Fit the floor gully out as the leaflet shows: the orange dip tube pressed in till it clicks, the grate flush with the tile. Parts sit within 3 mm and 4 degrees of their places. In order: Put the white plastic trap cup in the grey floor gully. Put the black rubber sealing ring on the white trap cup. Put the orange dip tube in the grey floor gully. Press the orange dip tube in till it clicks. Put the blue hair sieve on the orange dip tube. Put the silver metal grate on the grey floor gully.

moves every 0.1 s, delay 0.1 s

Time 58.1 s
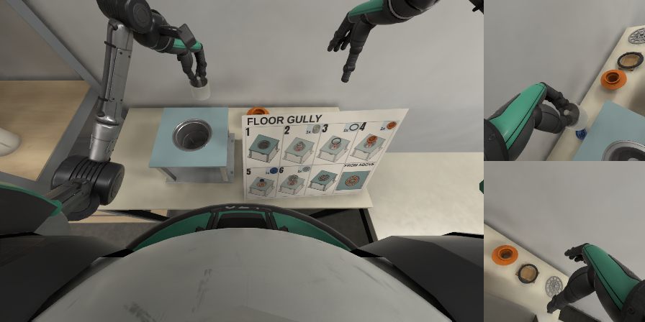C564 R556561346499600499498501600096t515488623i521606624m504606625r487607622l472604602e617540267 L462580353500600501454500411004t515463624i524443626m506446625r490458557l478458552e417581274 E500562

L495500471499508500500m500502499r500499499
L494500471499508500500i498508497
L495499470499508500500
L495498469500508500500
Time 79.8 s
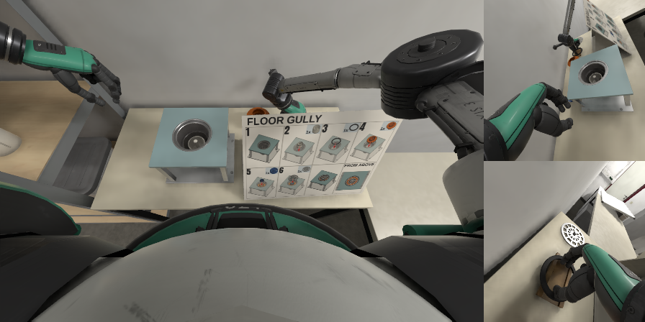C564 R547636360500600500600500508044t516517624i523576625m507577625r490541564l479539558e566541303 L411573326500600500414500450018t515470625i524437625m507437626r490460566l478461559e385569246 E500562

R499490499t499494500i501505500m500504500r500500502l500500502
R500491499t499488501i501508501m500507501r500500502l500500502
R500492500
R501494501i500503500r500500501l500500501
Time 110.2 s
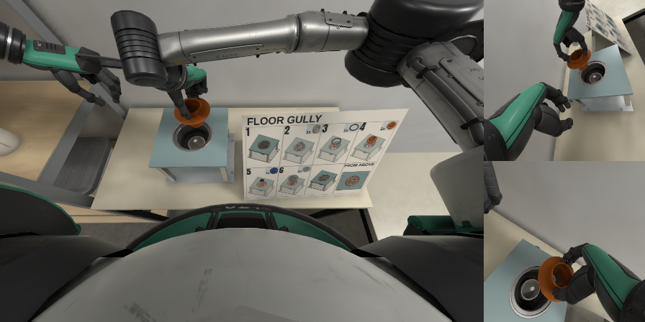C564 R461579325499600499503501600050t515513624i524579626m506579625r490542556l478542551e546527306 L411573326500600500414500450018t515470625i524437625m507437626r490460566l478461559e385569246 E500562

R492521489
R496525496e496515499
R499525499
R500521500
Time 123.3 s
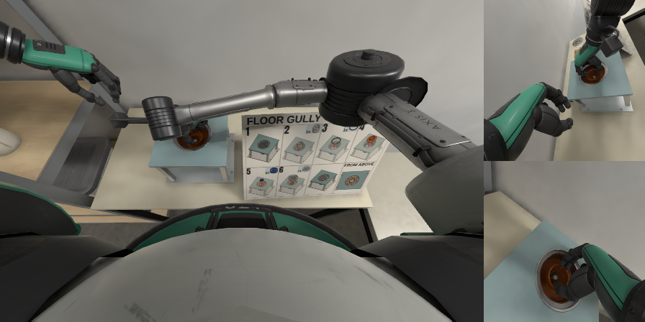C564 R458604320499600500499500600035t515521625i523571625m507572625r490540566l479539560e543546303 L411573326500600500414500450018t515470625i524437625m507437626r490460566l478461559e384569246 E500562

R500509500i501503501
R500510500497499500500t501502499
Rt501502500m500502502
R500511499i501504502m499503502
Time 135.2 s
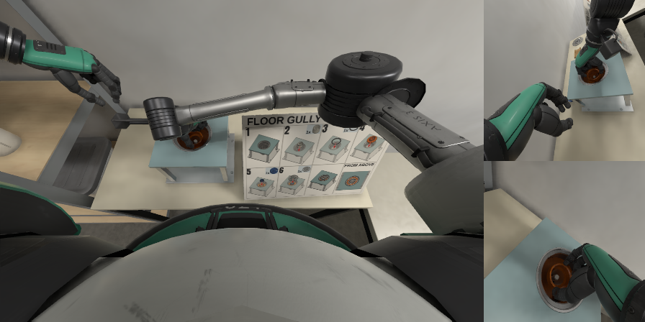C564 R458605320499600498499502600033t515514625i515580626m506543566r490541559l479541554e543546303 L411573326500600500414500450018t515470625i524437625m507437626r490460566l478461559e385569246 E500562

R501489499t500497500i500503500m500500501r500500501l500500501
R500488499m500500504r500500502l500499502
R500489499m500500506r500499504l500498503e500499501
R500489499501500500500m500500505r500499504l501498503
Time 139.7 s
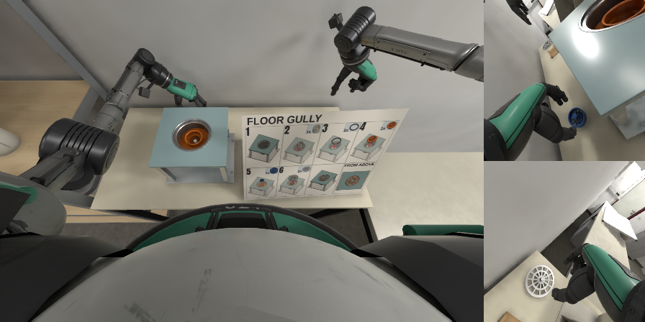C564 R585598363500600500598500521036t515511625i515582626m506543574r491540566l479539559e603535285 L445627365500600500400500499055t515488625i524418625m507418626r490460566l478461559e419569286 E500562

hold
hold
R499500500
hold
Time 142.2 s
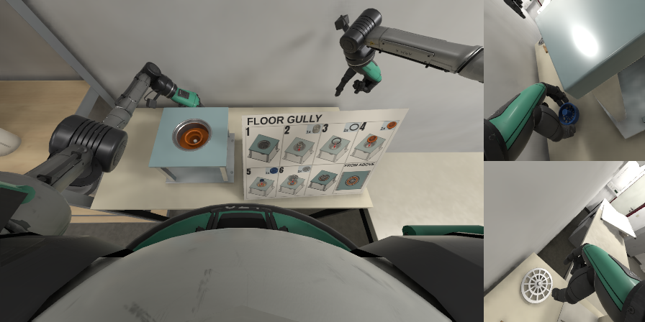C564 R589599364499600500598501519036t515511625i515582626m506543574r491540566l479539559e604535285 L445637365500600500400500499045t515483625i524423625m507422626r490460566l478461559e423568288 E500562

Li500505500m500506500
Lt500500499i499500500m500501499
Lt501494499i499501500m500501499
Lt501491499i499502500m500502499r500500497l501500497
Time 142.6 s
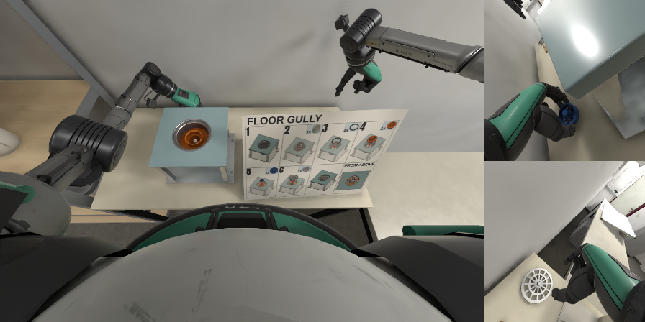C564 R589599364499600500598501519036t515511625i515582626m506543574r491540566l479539559e604535285 L445637365500600500400500499043t514483625i524424625m507425626r490460566l478461559e423568288 E500562

hold
Li500504499m499504499r500500497
Li500505499m499505499r500500497l501499497
Lt500493499
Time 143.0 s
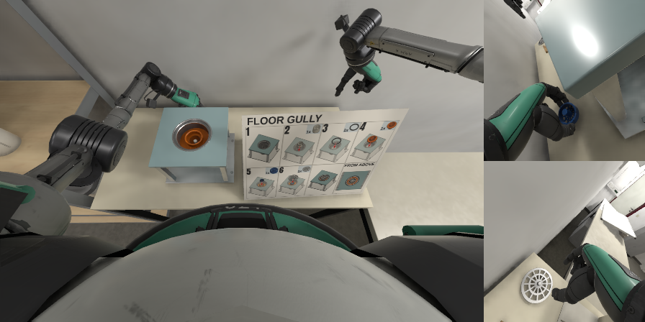C564 R589599364499600500598501519036t515511625i515582626m506543574r491540566l479539559e604535285 L445637365500600500400500499042t515481625i524424625m506424625r490460563l479461557e423568288 E500562

Lm500504499r500500497
Lr500499497l500499498
L500498500
L501496500
L500493500
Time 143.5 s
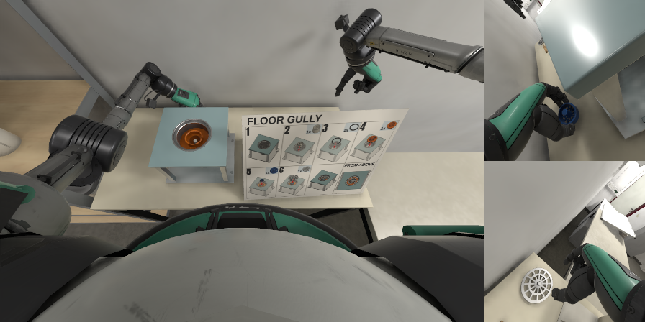C564 R589599363499600500598501519036t515511625i515582626m506543574r491540566l479539559e604535285 L445637365500600500400500499042t515481625i524425625m506425625r490459559l479460553e423568288 E500562

L500491500i499503500r499499499l500499499
L500490500
L500490499
L500490499
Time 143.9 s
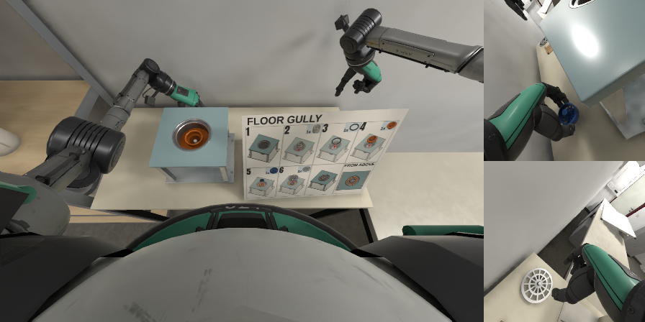C564 R589599364499600500598501519036t515511625i515582626m506543574r491540566l479539559e604535285 L445634365500600500400500499042t515481625i524424625m506425625r490458558l478459552e421569288 E500562

L499490499
L500492500
L500495501
L500497501
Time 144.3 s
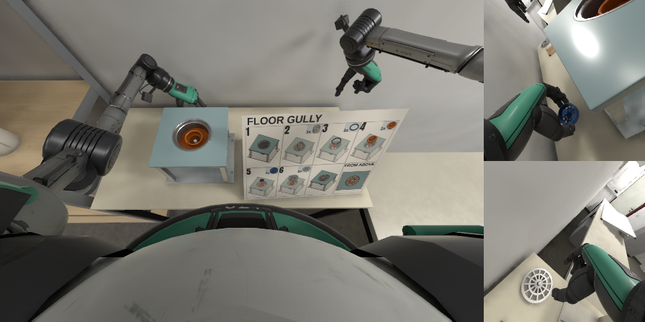C564 R589599364499600500598501519036t515511625i515582626m506543574r491540566l479539559e604535285 L445630365500600500400500499042t515481625i523424626m506425625r490458558l478458552e420569286 E500562

hold
hold
hold
L499493499
L499486499500499500500
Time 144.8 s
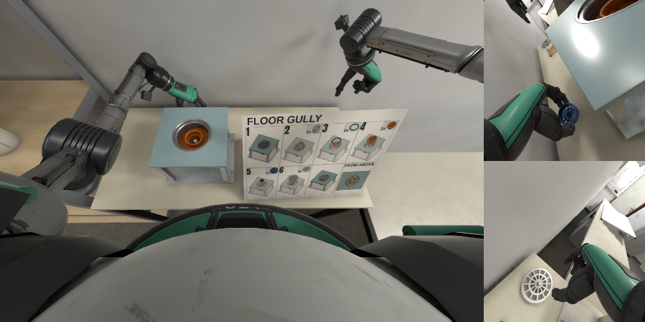C564 R589599364499600500598501519036t515511625i515582626m506543574r491540566l479539559e604535285 L445629365500600500400500499042t515481625i523424626m506425625r490458558l478458552e420569287 E500562

L499477499
L500473499500498500500t499493498i500504499r500499500
L500469499
L500469499500498500500
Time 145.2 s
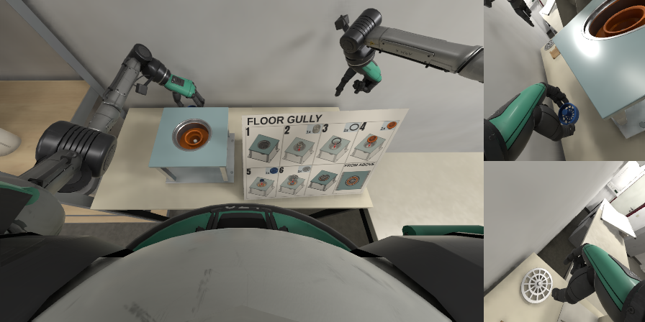C564 R589599364499600500598501519036t515511625i515582626m506543574r491540566l479539559e604535285 L445621365500600500400500498042t514481625i524425625m506425625r490458558l478458552e417569285 E500562

L500469500500498500500
L500471500499498500500
L500470501499498500500
L501470501500498500500
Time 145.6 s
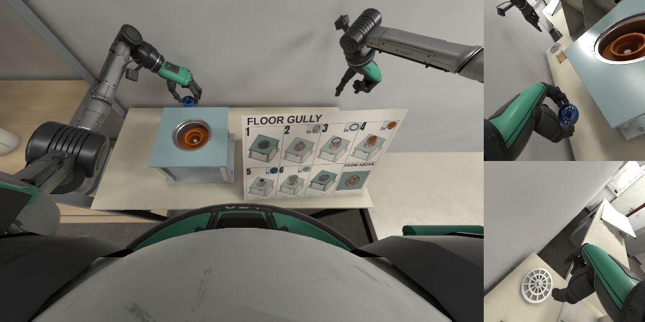C564 R589599364499600500598501519036t515511625i515582626m506543574r491540566l479539559e604535285 L445609365500600500400500495042t513482624i524425625m506425625r490458558l478458552e414568285 E500562

L501469500500498500500
L500470499500498500500
L500472496500497500500t501492500e492494500
L501476493500496500500e490497496
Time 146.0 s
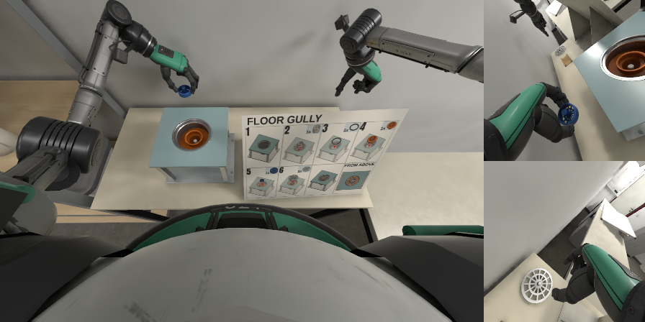C564 R589599364499600500598501519036t515511625i515582626m506543574r491540566l479539559e604535285 L445597365499600500400499492042t513482624i524425625m506425625r490458558l478458552e412566286 E500562

L503483487500494500500
L505490481499493499500
L507496475499491500500
L508498473500489500500
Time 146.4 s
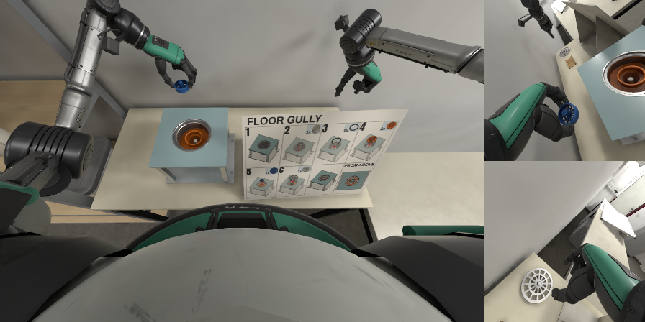C564 R589599364499600500598501519036t515511625i515582626m506543574r491540566l479539559e604535285 L446590360499600500401499485042t513481625i524425625m506425625r490458558l478458552e408567282 E500562

L509499471500489500500
L509499470500489499500
L509500470499489500500
L509501471499489500500
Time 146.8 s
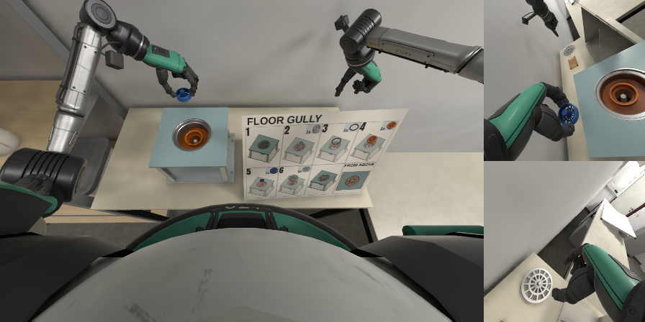C564 R589599364499600500598501519036t515511625i515582626m506543574r491540566l479539559e604535285 L450590349499600501405500470042t513481625i524425625m506425625r490458558l478458552e403573271 E500562

L508501471499489500500
L508502471500489499500
L508502470500489500500
L508502470500489500500t502492499
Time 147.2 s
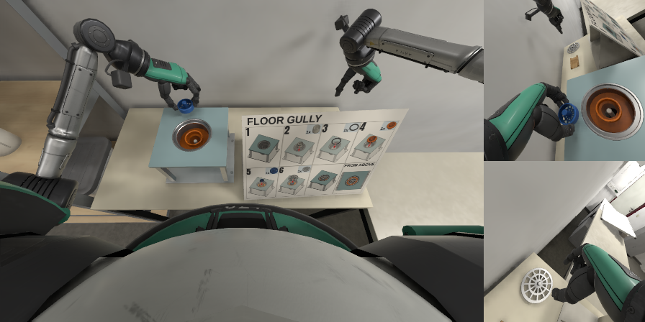C564 R589599364499600500598501519036t515511625i515582626m506543574r491540566l479539559e604535285 L453590337499600500410500456042t513481625i524425625m506425625r490458558l478458552e399577261 E500562

L508502471499489500500
L507502473499489500500
L506506477499490500500
L505510481500492500500
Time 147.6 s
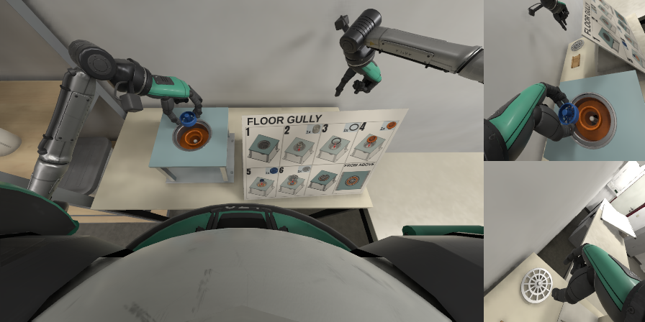C564 R589599364499600500598501519036t515511625i515582626m506543574r491540566l479539559e604535285 L456591326499600500418500442042t515481625i524425625m506425625r490458558l478458552e396580251 E500562

L503516488
L501519494500498500500
L500518498
L500513499
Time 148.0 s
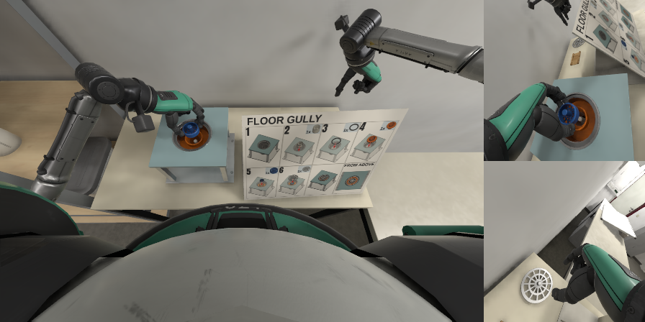C564 R589599364499600500598501519036t515511625i515582626m506543574r491540566l479539559e604535285 L458597320500600500423500436042t515481625i524425625m506425625r490458558l478458552e395581243 E500562

L500507499
hold
hold
hold
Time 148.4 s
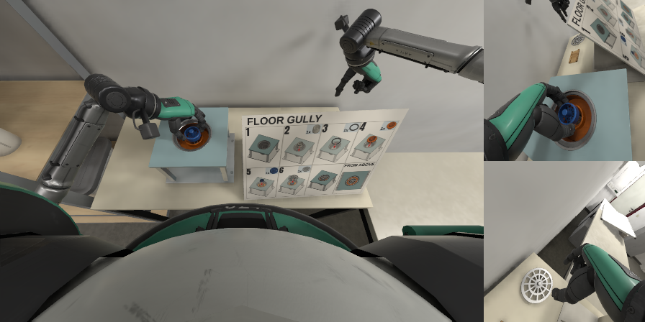C564 R589599364499600500598501519036t515511625i515582626m506543574r491540566l479539559e604535285 L458600320500600500423500436042t515481625i524425625m506425625r490458558l478458552e395582241 E500562

L499500501
L499501501
L499502500
L500502499
L499502500t500492499m501503500
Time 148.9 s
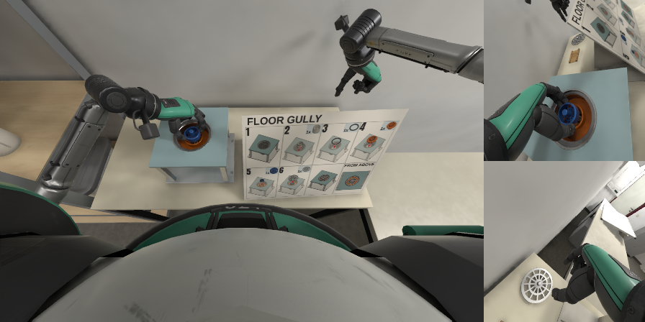C564 R589599364499600500598501519036t515511625i515582626m506543574r491540566l479539559e604535285 L458601320500600500423500436042t515481625i524425625m506425625r490458558l478458552e395582241 E500562

L499502500
L499503500
L499503500
L500502500
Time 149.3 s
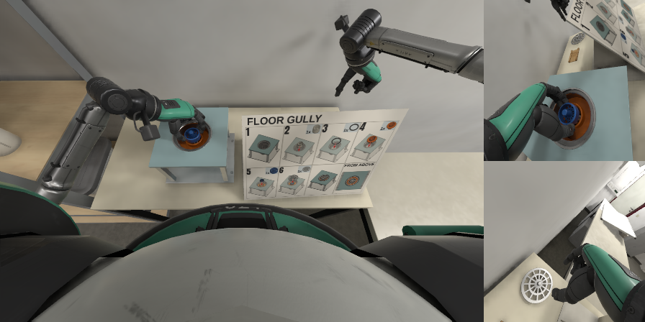C564 R589599364499600500598501519036t515511625i515582626m506543574r491540566l479539559e604535285 L457602320500600500423500436042t514481625i524425625m507425626r490458558l478458552e395582240 E500562

L500501499
hold
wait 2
L500500500
L500501500e503503499
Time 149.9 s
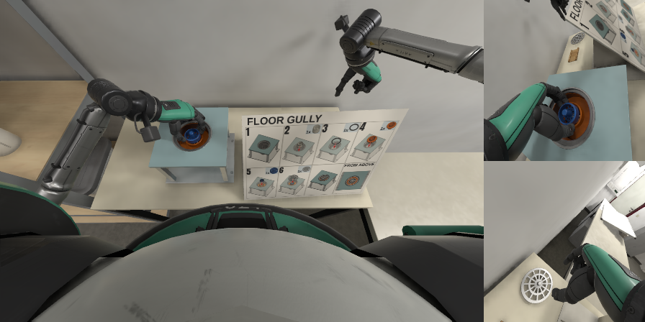C564 R589599364499600500598501519036t515511625i515582626m506543574r491540566l479539559e604535285 L457603320500600500423500436042t514481625i524425625m507425626r490458558l478458552e395582240 E500562

L500502500
L500502500
L500502500
L501502500
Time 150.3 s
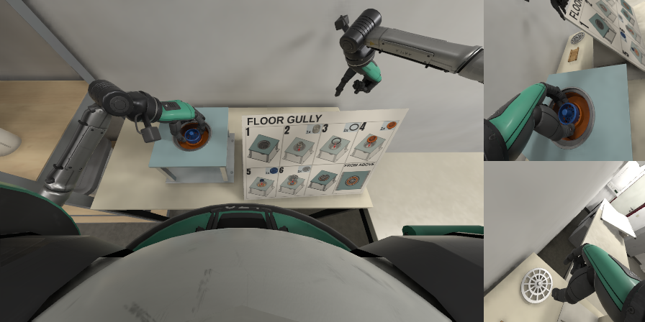C564 R589599364499600500598501519036t515511625i515582626m506543574r491540566l479539559e604535285 L457603320500600500423500436042t514481625i524425625m507425626r490458558l478458552e396583239 E500562

L501502500
L500502500
hold
hold
Lt500496499i500502500m500501500
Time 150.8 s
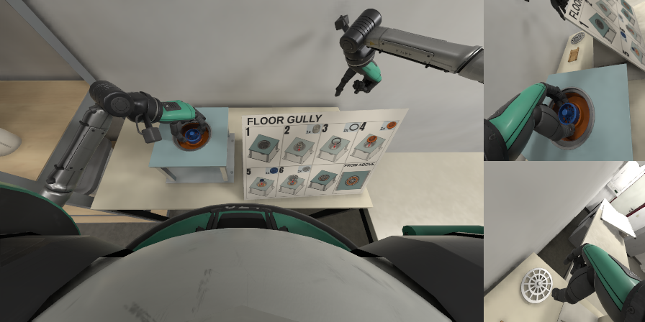C564 R589599364499600500598501519036t515511625i515582626m506543574r491540566l479539559e604535285 L457603320500600500423500436042t514482625i524425625m507425625r490458558l478458552e396583239 E500562

Lt499500500i500501500m500501500
Lt500501500i500499500m500499500
Lt500501500i500498500m500498500
Lt500502500i500497500m500497500
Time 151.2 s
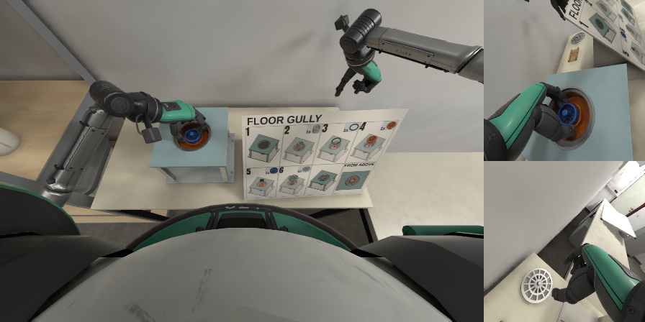C564 R589599364499600500598501519036t515511625i515582626m506543574r491540566l479539559e604535285 L457603320500600500423500436044t514484625i524424625m507425625r490458558l478458552e396583239 E500562

Lt500501500
L500500500i499500500m500496501
Li500501500
Lm500496501
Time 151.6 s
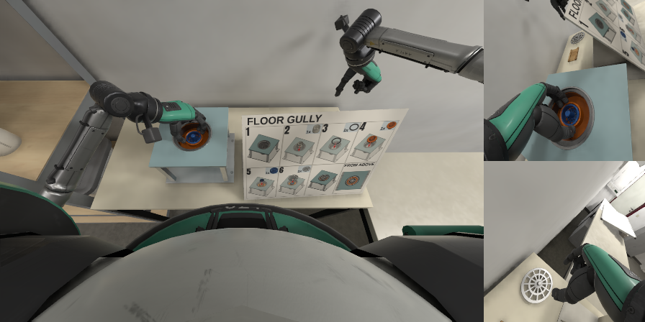C564 R589599364499600500598501519036t515511625i515582626m506543574r491540566l479539559e604535285 L457604320500600500423500436047t514485625i524422625m507424625r490458558l478458552e396583239 E500562

L500500499t500501500r500501501l500501501
Lt501500500m500501500r500500503l500502504
Li500499500r500502506l500501503
Lm499501500l500500503
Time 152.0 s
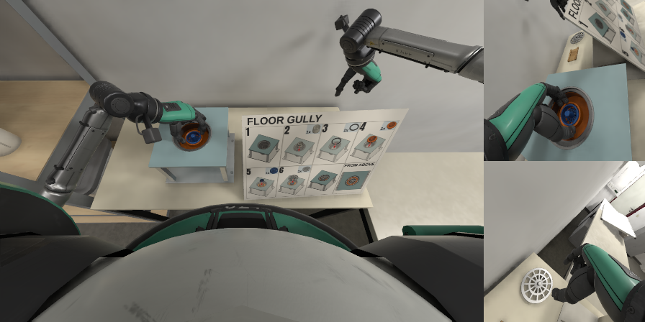C564 R589599364499600500598501519036t515511625i515582626m506543574r491540566l479539559e604535285 L457604320500600500423500436048t514485625i524423625m507421625r490458560l478460554e396583239 E500562

Lr500501504l500500503
Lt500499500l500500502
Lr500500502
L500498500l501500501
L500496500
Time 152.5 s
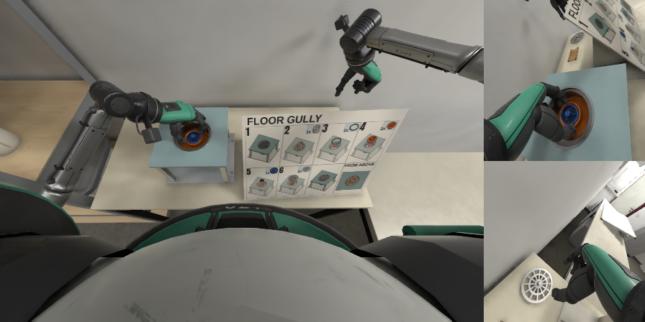C564 R589599364499600500598501519036t515511625i515582626m506543574r491540566l479539559e604535285 L457604320500600500423500436047t515484625i524422625m506422625r490460565l478460558e396583239 E500562

L500494500
L499493500l500501501
L499493500
L500493500
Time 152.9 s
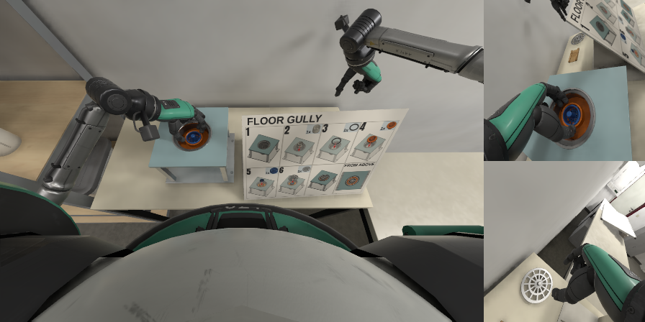C564 R589599364499600500598501519036t515511625i515582626m506543574r491540566l479539559e604535285 L457601320500600500423500436047t515484625i524422625m506422625r490460566l478461559e395582240 E500562

L500493500l501500501
L500493500
L500495500
L500497500
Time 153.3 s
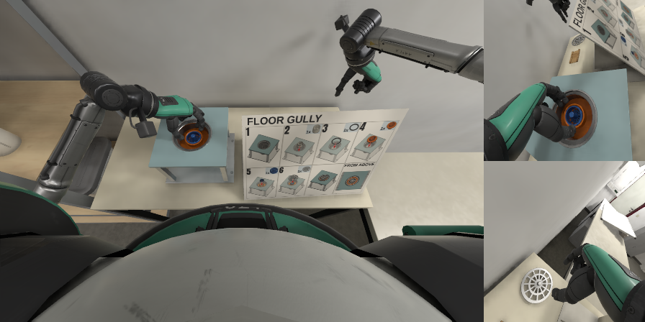C564 R589599364499600500598501519036t515511625i515582626m506543574r491540566l479539559e604535285 L457599320500600500423500436047t515484625i524422625m506422625r490460566l479461560e395582241 E500562

L500498500
hold
hold
hold
L499491500
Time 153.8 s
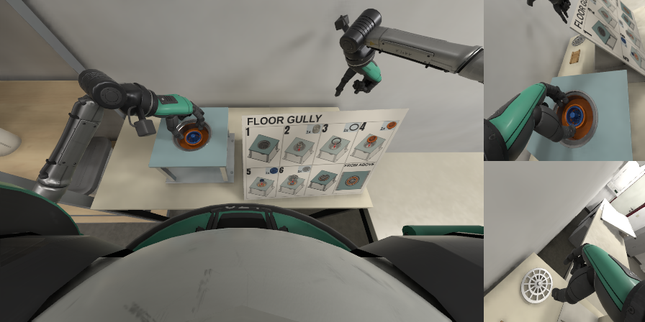C564 R589599364499600500598501519036t515511625i515582626m506543574r491540566l479539559e604535285 L457598320500600500423500436047t515484625i524422625m506422625r490460566l479461560e395582242 E500562

L497482500
L491475501500501500500
L483475501500502500500
L473477503500503500500
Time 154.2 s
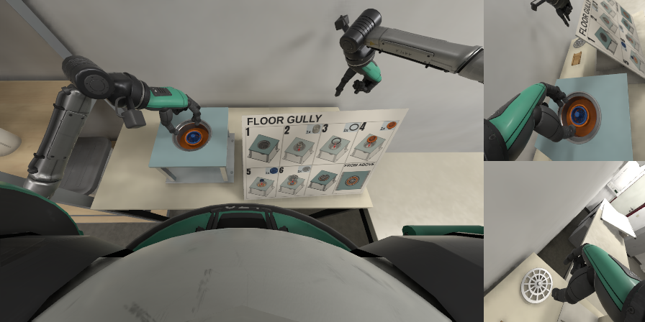C564 R589599364499600500598501519036t515511625i515582626m506543574r491540566l479539559e604535285 L455591320500600500423500436047t515484625i524422625m506422625r490460566l479461560e394580244 E500562

L466481505500504500500
L461484506500504500500e490490498
L460485506500504500500e491491498
L460486505499504500500e492491499
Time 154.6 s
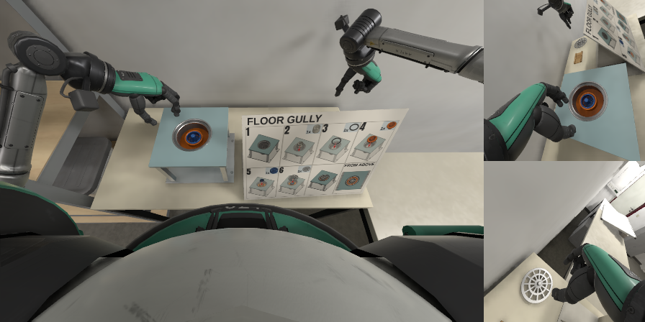C564 R589599364499600500598501519036t515511625i515582626m506543574r491540566l479539559e604535285 L441583322500600500420500440047t515484625i524422625m506422625r490460566l479461560e389576244 E500562

L460487506499504500500
L460487506500504501500
L460487507500504501500
L463486505500504501500
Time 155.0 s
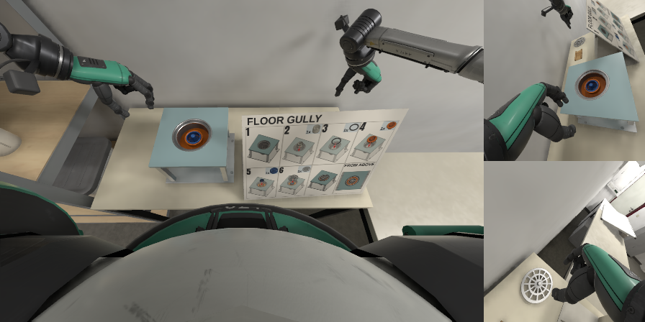C564 R589599364499600500598501519036t515511625i515582626m506543574r491540566l479539559e604535285 L425578324500600500416500445047t515484625i524422625m506422625r490460566l479461560e386572243 E500562

L467487504500504500500
L474490503500503500500
L481494502
L490497500
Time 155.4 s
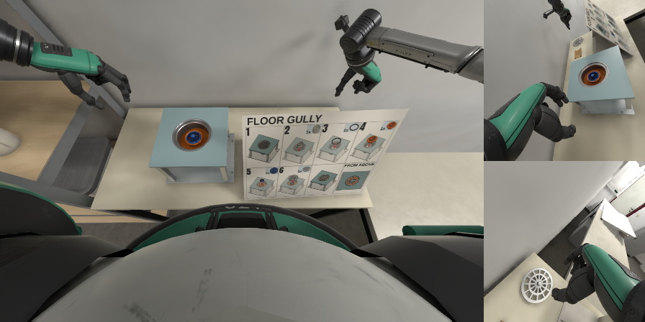C564 R589599364499600500598501519036t515511625i515582626m506543574r491540566l479539559e604535285 L413574326500600500414500449047t515484625i524422625m506422625r490460566l479461560e383568244 E500562

L496498500
hold
hold
hold
Ri500501500m500500501
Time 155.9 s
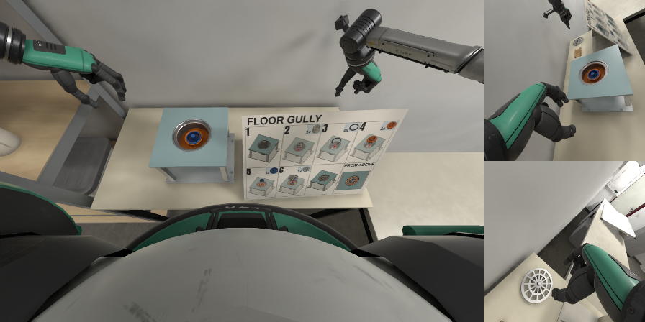C564 R589599364499600500598501519036t515511625i515582626m506543574r491540566l479539559e604535285 L411573326500600500414500449047t515484625i524422625m506422625r490460566l479461560e383567245 E500562

Rt500495501i502507501m499501512
Rt500486500i505516500m499510532
Rt500480499i506517500m499539547
Rt500482497i506515498m501560537
Ri504509498m501545518
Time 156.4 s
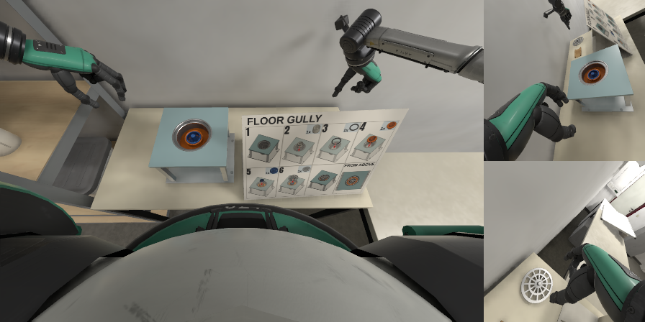C564 R589599364499600500598501519062t515498625i519597626m505553607r491540566l479539559e604535285 L411573326500600500414500449047t515484625i524422625m506422625r490460566l479461560e383567245 E500562

Rt500496499m501526502
Rm501511500
Ri501502499
Rm500504500
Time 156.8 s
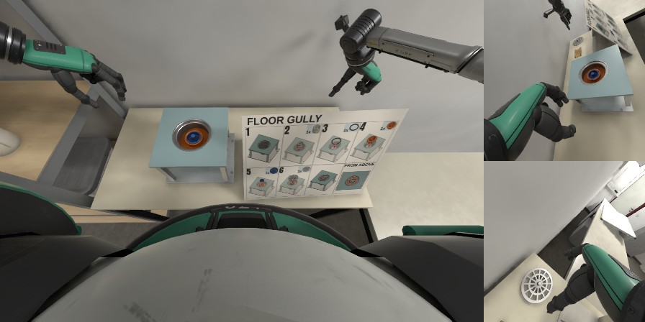C564 R589599364499600500598501519096t515488623i523604625m506602625r491540566l479539559e604535285 L411573326500600500414500449047t515484625i524422625m506422625r490460566l479461560e383567245 E500562

Re500496501
Re499488503
Re498481504
Re497477504
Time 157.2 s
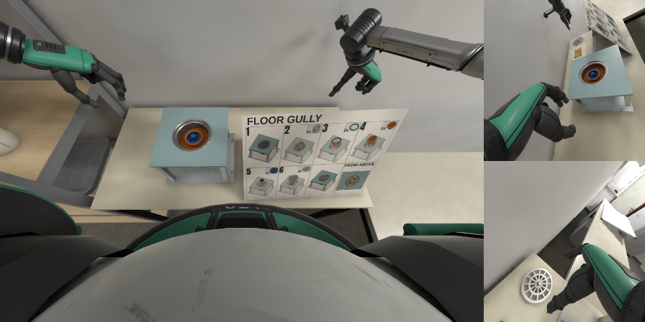C564 R589599363499600500598501519096t515488623i523601626m506606625r491540566l479539559e604533285 L411573326500600500414500449047t515484625i524422625m506422625r490460566l479461560e383567245 E500562

Re496477504
Re494479506
Re494478504
Re493478504
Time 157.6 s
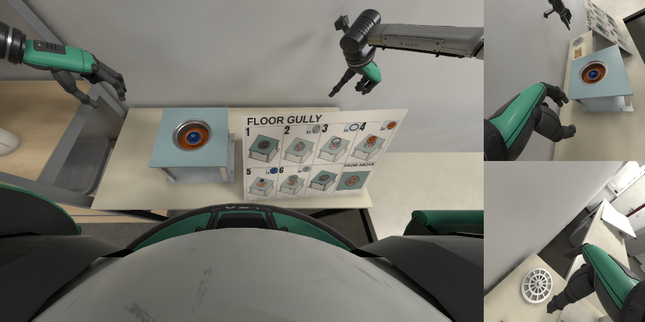C564 R589599364499600500598501519096t515488623i523601626m506606625r491540566l479539559e603524287 L411573326500600500414500449047t515484625i524422625m506422625r490460566l479461560e383567245 E500562

Re491477506
hold
hold
hold
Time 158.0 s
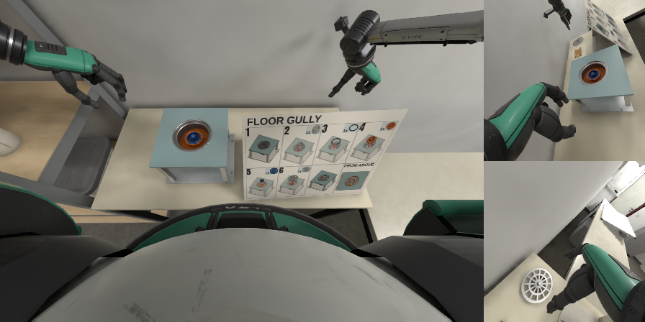C564 R589600364499600501598501519096t515488623i523601626m506606625r491540566l479539559e599517289 L411574326500600500414500449047t515484625i524422625m506422625r490460566l479461560e383567245 E500562

hold
R500503500t500505501i500498500m500495500
R500506499t500510502i500492500m500489500
R500510499t500512501i500492499m500488500
